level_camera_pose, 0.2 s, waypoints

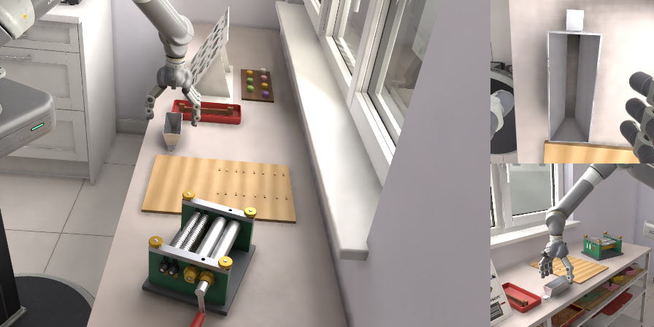R -156 771 1450, 0 100 0, 100 0 7, 122, tips 0 -76 176, 30 68 178, 0 70 178, -30 69 178. Base. Camera 858, 6 54 84, 99 -10 0
R461693612500600500600500507122t500500500i500500500m500500500r500500500 B500500500

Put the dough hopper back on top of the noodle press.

R461700612500600500600500507093t500512499i500484500m500481500r500482500
